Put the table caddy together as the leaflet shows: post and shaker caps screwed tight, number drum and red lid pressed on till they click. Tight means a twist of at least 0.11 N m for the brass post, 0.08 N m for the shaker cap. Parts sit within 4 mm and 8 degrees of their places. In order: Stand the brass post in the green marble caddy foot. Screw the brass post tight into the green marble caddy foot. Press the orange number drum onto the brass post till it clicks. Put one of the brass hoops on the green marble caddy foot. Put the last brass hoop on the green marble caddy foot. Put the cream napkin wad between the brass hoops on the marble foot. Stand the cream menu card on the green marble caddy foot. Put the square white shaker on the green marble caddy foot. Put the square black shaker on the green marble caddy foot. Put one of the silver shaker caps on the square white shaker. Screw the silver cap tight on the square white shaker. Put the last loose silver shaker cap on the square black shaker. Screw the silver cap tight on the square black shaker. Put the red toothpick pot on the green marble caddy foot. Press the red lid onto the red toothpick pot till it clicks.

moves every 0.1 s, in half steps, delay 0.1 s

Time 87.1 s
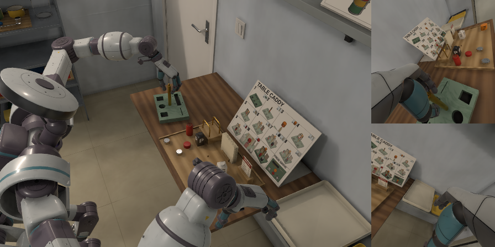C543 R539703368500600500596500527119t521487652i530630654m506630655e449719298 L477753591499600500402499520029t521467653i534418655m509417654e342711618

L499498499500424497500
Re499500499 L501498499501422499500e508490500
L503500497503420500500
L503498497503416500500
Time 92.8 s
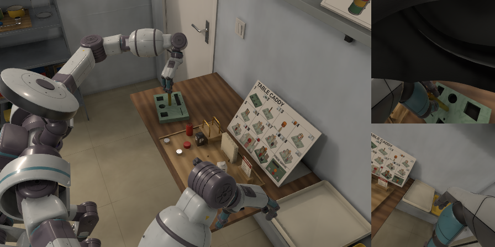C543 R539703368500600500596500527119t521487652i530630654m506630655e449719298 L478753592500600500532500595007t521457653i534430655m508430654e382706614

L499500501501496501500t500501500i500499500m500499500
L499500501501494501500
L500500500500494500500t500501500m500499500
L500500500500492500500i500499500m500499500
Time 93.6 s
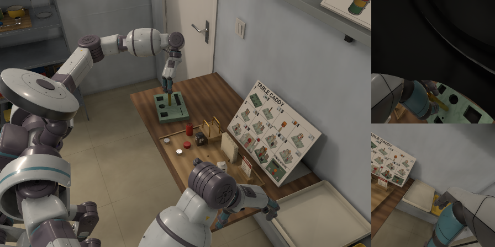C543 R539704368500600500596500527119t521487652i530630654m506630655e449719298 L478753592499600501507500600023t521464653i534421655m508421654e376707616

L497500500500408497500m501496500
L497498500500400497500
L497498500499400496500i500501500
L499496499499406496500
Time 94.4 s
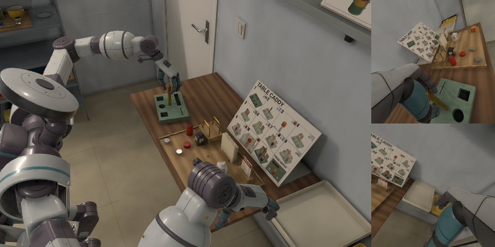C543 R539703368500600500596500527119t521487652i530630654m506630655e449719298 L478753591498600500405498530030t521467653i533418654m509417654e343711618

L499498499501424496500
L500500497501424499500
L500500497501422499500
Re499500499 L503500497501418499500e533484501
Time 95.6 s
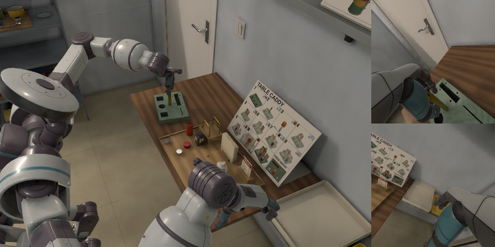C543 R539703368500600500596500527119t521487652i530630654m506630655e449719298 L478753591501600499502499400030t521467653i533418654m509417654e375701615

hold
hold
hold
Li500499500
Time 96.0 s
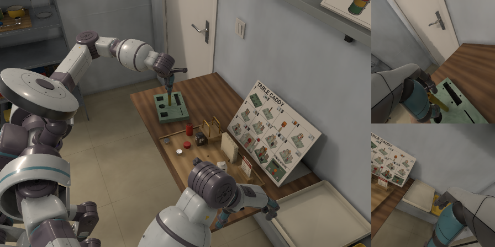C543 R539703368500600500596500527119t521487652i530630654m506630655e449719298 L478753591501600500509500400030t521467653i533418654m509417654e378701615

L500500500501502501500t500496500i500503500m500504500
hold
L500500500500504500500t500496500m500504500
Lt500497500i500503500m500504500
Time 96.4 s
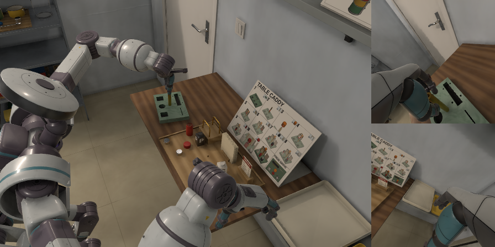C543 R539703368500600500596500527119t521487652i530630654m506630655e449719298 L478753591500600501507501400022t522463653i533420654m509421654e378701615

L499500499499504501500t500497500i500503500m500504500
L499500499499506501500t500497500i500503500m500504500
L500500500500506500500t500497500i500503500m500504500
L500500500500510500500t500497500i500503500m500504500
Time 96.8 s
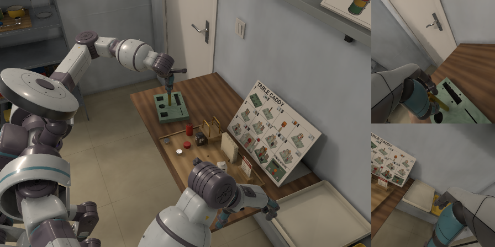C543 R539703368500600500596500527119t521487652i530630654m506630655e449719298 L478753591500600500504500400015t522460653i534424654m509426654e377701615

L500500500500518500500t500497500i500503500m500505500
L499500501500538500500t500502500i500504500m500505500
L500500503499558499500m500499500e436508511
L499500501499578499500i500504500
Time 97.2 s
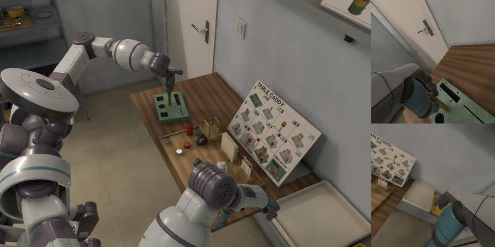C543 R539704368500600500596500527119t521487652i530630654m506630655e449719298 L478753591499600500477500403012t522461653i534428654m509430655e369702617

L497500500499592499500t500493499i500501500m500503499
L497500500499596499500t501486496i499503498m499508497
L496500501497596497500t501482495i498506497m499510496
L497500500497592497500i498508497
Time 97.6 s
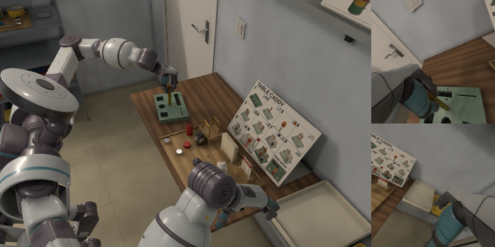C543 R539703368500600500596500527119t521487652i530630654m506630655e449719298 L478753591498600501426499433008t523457652i534428654m509430654e355707618

L499498501497586497500
L499498501497582497500e458508498
Re500500500 L501498501496578499500
L501500501496576499500
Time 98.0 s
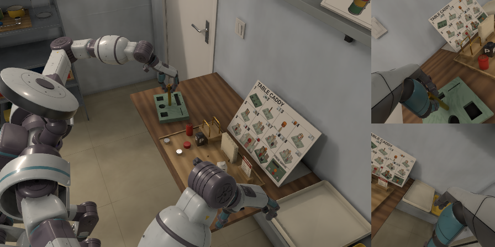C543 R539703368500600500596500527119t521487652i530630654m506630655e449718298 L477753591499600501400499497007t523456652i533427654m509431654e342711618

Re504504501 L501500501496576499500e507498501
L501500501497576500500
L503500500497578500500
L500500500497582500500
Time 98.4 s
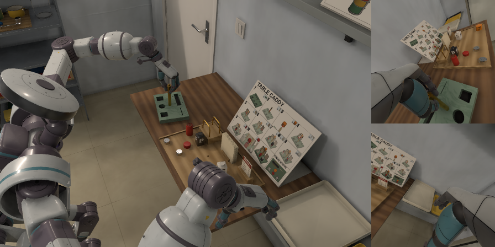C543 R539703368500600500596500527119t521487652i530630654m506630655e449719298 L478753592500600501415500552006t523456652i533428654m509431654e346710618

L500500500499586501500t499486495
L500500500500592503500e583486501
L500502500500596503500
L500502500500598503500e605482490
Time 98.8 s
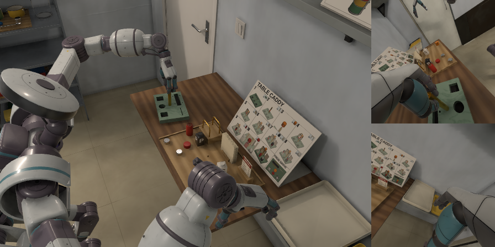C543 R539703368500600500596500527119t521487652i530630654m506630655e449719298 L478753592501600501458500591006t522456652i533428654m508431654e357709618

L500500500500596503500
L500500500501584504500
L499500499501566504500e571488485
L499500499501536504500
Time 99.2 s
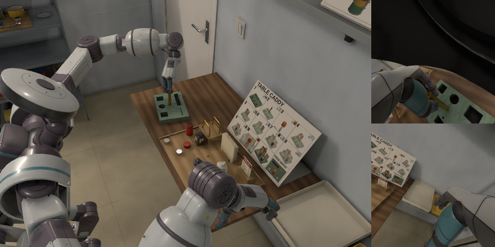C543 R539704368500600500596500527119t521487652i530630654m506630655e449719298 L478754592501600499527501596006t522456652i533428654m508431654e380706615

L497500500503512503500
hold
hold
L500500500500500500500
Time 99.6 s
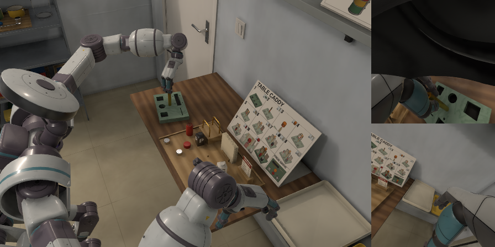C543 R539703368500600500596500527119t521487652i530630654m506630655e449719298 L478754591500600500532500595006t522456652i533428654m508432654e382705614

hold
hold
Lt499485495i499508497m500507497
L500500500500500500500
hold
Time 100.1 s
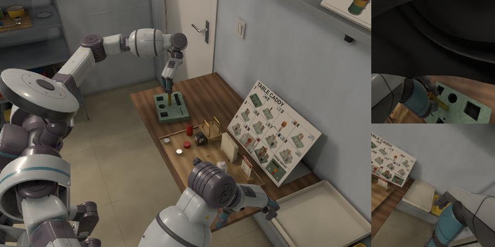C543 R539703368500600500596500527119t521487652i530630654m506630655e449719298 L478754591500600500533500595006t522456652i534428654m509432654e382706614

hold
hold
Lt498486496
L499500501500498500500t499493498i499503499m500503499
L497500503501496501500t501500500i500499500m499500500
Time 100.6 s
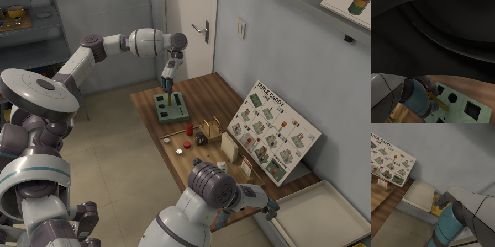C543 R539703368500600500596500527119t521487652i530630654m506630655e449719298 L478753592501600499532500595007t522457653i534428654m509431654e382706614

L497500503501494501500t500501500m500499500
L497500503501494501500
L499500501500492500500t500501500i500499500m501499500
L499500501500490500500t500502500i500499500m500499500
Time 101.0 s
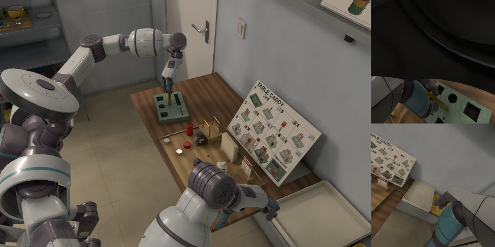C543 R539703368500600500596500527119t521487652i530630654m506630655e449719298 L478753592500600500528500596010t522458653i534427654m509430654e381706615

L499500501500474500500t500506500i500495500m500494500
L497502500500452500500t500508500i500490500m500487500
L496502501500430500500i499492500m500485499e427508515
L496500501499412499500m500493500
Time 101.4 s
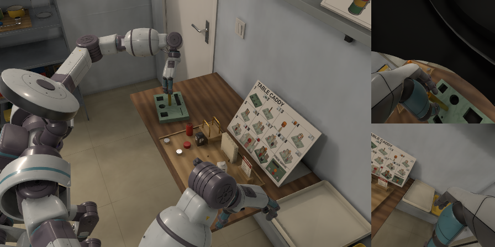C543 R539703368500600500596500527119t521487652i530630654m506630655e449719298 L478754592499600501495499600028t522465653i534418654m509418654e372707617

L497498500500400497500m500500501e394510514
L497500500500398497500
L499498499499404496500i500501500
L499500499499412496500
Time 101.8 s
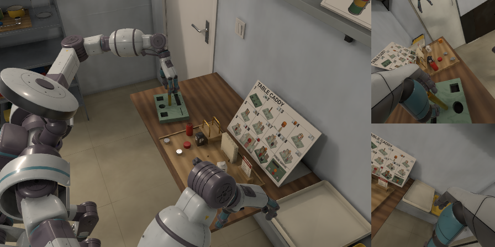C543 R539703368500600500596500527119t521487652i530630654m506630655e449718298 L478754592498600500430498571029t522467653i533417654m509417655e352709618

L499500499500418497500
L499500499501422496500
L500498497501424496500
L500498497500424497500
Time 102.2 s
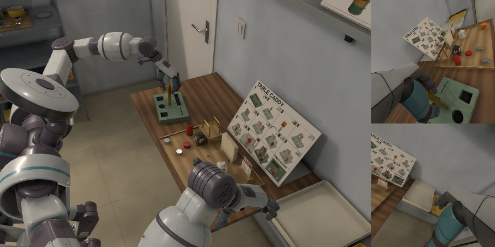C543 R539703368500600500596500527119t521487652i530630654m506630655e449718298 L477754592499600500402499520029t522467653i533418654m509417655e342711618

L500500497500424497500
Re501500499 L500500497501422499500e506490500
L500500497503420500500
L501494499503410500500
